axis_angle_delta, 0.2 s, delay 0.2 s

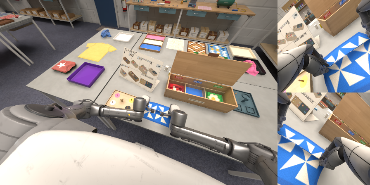R 479 -105 42, 0 0 -100, 100 -3 0, 0, tips 16 38 135, 22 53 135, 7 54 137, -11 51 132. L 483 92 43, 0 0 -100, -100 3 0, 0, tips 17 -40 135, 25 -54 136, 6 -53 136, -11 -51 132. Base. Head 20 54. Camera 123 25 742, 54 20 -82, 34 -94 0

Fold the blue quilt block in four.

right position: -0.8 -0.2 4.1; rotation: 0.14 0.99 0.03 1.5; gripper: 0.0; thumb: 0.3 2.7 -1.0; index: -0.1 -1.3 -0.6; middle: -0.1 -1.0 -0.5; ring: 0.0 0.0 0.0
left position: -0.7 0.2 4.2; rotation: 0.36 0.93 0.04 0.7; thumb: 0.3 -2.7 -1.1; index: -0.4 1.6 -0.7; middle: 0.0 0.8 -0.4; ring: 0.0 0.0 0.0
base: 0.0 0.0 0.0
